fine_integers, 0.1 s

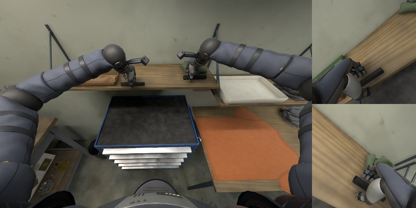R 649 -193 1296, 1 -4 -100, 100 0 1, 41, tips 15 19 124, 21 75 126, 4 75 125, -12 75 122, -28 77 109. L 591 128 1295, 1 0 -100, -100 -2 -1, 37, tips 15 -20 124, 21 -73 126, 4 -73 126, -12 -74 121, -28 -76 109. Base. Head 0 49. Camera 129 0 1647, 66 0 -75, 0 -100 0
64856,-19277,129582,21931,22015,-349,4080,1505,1925,12422,2110,7497,12556,366,7513,12547,-1246,7514,12184,-2775,7692,10912,59081,12784,129458,-22344,21991,-169,3745,1466,-2046,12412,2115,-7313,12561,380,-7270,12555,-1208,-7406,12140,-2765,-7572,10882,0,0,0,10,8488

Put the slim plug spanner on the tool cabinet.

64825,-19310,129594,21937,22009,-338,3871,1497,2132,12422,2111,7241,12557,365,7260,12548,-1247,7255,12183,-2772,7484,10912,59039,12815,129420,-22344,21992,-158,3595,1471,-2229,12465,2114,-7078,12563,379,-7024,12561,-1210,-7198,12140,-2762,-7314,10882,1,0,-1,10,8477
